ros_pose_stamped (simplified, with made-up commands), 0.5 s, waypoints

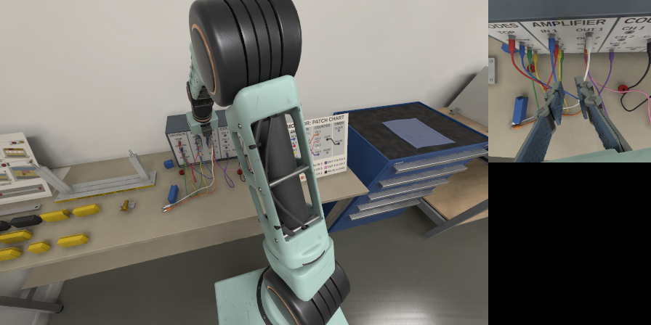R 603 138 225, 34 8 -94, 23 -97 0, 22. Base. Head -14 46. Camera -3 115 706, 68 -17 -72, -25 -97 0
pose: {position: {x: 0.6032, y: 0.1376, z: 0.2249}, orientation: {x: -0.977, y: -0.114, z: -0.178, w: 0.020}}
gripper: {position: 0.0217}
base: {forward: 0.0000, left: 0.0000, turn_left: 0.000}
head: {pan: -0.248, tilt: 0.800}

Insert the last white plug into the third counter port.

pose: {position: {x: 0.5503, y: 0.2162, z: 0.2039}, orientation: {x: -0.901, y: -0.402, z: -0.149, w: 0.064}}
base: {forward: -0.0001, left: 0.0000, turn_left: 0.000}
head: {pan: -0.248, tilt: 0.799}
